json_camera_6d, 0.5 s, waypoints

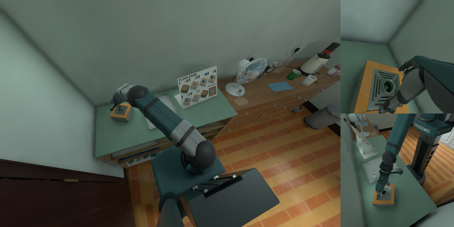R -443 -52 980, 1 53 85, -76 -55 35, 69, tips 16 -10 123, 15 104 124, 6 44 74. Base. Camera 1728, 0 -53 -85
{"arm": {"position": [-0.443, -0.052, 0.980], "rotation": [-0.648, 0.646, -0.404, -0.762, -0.546, 0.349], "gripper": 0.069, "thumb": [0.016, -0.010, 0.123], "index": [0.015, 0.104, 0.124], "middle": [0.006, 0.044, 0.074]}, "base": [0.000, 0.000, 0.000]}

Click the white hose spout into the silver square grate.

{"arm": {"position": [-0.432, -0.058, 0.980], "rotation": [-0.664, 0.634, -0.396, -0.748, -0.560, 0.358], "gripper": 0.063, "thumb": [0.015, -0.005, 0.124], "index": [0.015, 0.093, 0.126], "middle": [0.006, 0.044, 0.074]}, "base": [0.000, 0.000, 0.000]}
